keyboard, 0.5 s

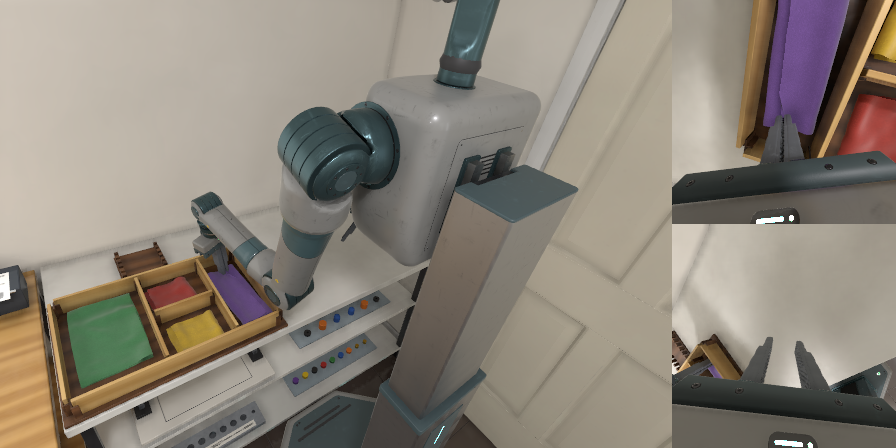R 96 727 1021, -37 93 8, 90 38 -21, 40. L -266 830 905, 9 99 13, -51 16 -85, 3. Base. Camera 855, 7 56 83, 99 -12 0

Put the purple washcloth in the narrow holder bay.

L> r7 w1 x3
